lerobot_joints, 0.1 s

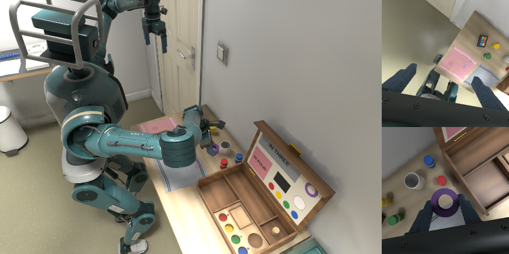R joints 114 41 -125 117 -108 64 -86, 473 -189 152, 38 -9 -92, -23 -97 0, 49. L joints 146 59 -110 111 -54 106 -98, 342 269 411, 1 0 -100, 50 -87 1, 110. Torso joints 405. Base. Camera 193 -824 944, 20 69 -70, 96 -28 0
{"right_j1.pos": 113.5, "right_j2.pos": 40.8, "right_j3.pos": -125.3, "right_j4.pos": 117.4, "right_j5.pos": -107.7, "right_j6.pos": 64.4, "right_j7.pos": -86.5, "right_grip.pos": 45, "left_j1.pos": 145.6, "left_j2.pos": 58.9, "left_j3.pos": -109.9, "left_j4.pos": 111.0, "left_j5.pos": -53.9, "left_j6.pos": 106.4, "left_j7.pos": -97.6, "left_grip.pos": 100, "t1.pos": 405.0, "forward.pos": 0.0, "left.pos": 0.0, "turn_left.pos": 0.0}

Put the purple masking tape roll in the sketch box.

{"right_j1.pos": 112.1, "right_j2.pos": 48.0, "right_j3.pos": -125.1, "right_j4.pos": 113.6, "right_j5.pos": -108.0, "right_j6.pos": 64.1, "right_j7.pos": -93.8, "right_grip.pos": 34, "left_j1.pos": 145.6, "left_j2.pos": 59.0, "left_j3.pos": -110.0, "left_j4.pos": 111.1, "left_j5.pos": -54.0, "left_j6.pos": 106.4, "left_j7.pos": -97.6, "left_grip.pos": 100, "t1.pos": 405.9, "forward.pos": 0.0, "left.pos": 0.0, "turn_left.pos": 0.0}
